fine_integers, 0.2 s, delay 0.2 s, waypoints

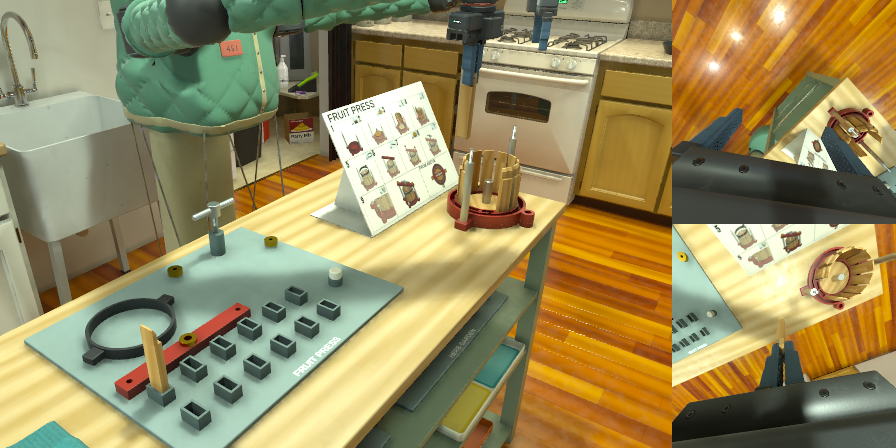R 899 -81 375, 0 0 -100, 17 98 0, 5. L 810 492 362, 0 0 -100, 51 -86 0, 110. Base. Camera 1396 -1097 615, -57 69 -45, 77 63 0
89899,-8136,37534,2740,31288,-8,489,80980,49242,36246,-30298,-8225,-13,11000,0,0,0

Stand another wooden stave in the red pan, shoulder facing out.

90336,3675,38039,-4977,30993,4,0,80969,49165,36284,-30346,-8063,95,11000,-2,-10,-8
